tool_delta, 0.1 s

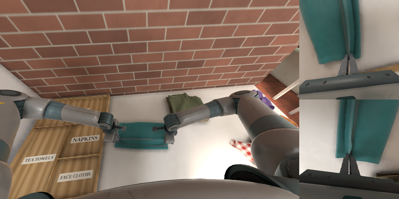R 111 744 250, 0 100 0, 3 0 100, 4. L -220 744 258, 1 100 0, -1 0 -100, 6. Base. Head -7 51. Camera 1570, 0 78 63, 100 0 0

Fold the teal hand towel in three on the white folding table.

R500501495500500500498 L500499494500500500501 B500500500
